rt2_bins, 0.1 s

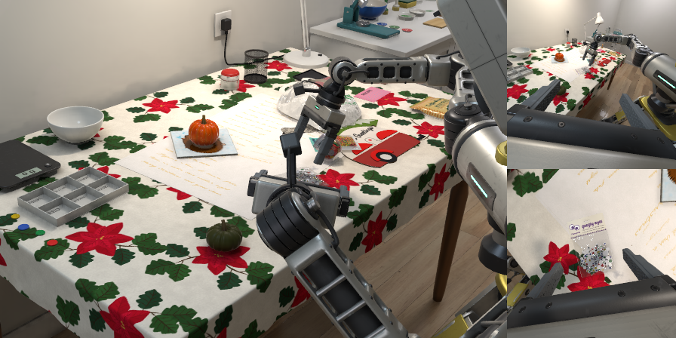R 315 -516 89, 35 12 -93, 34 -94 0, 110. L 432 94 325, -23 -93 -27, -96 26 -8, 110. Camera 592 972 812, -9 -88 -46, -100 8 4

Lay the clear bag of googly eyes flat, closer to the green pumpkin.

0 129 129 121 128 128 128 0 128 128 128 128 128 128 0
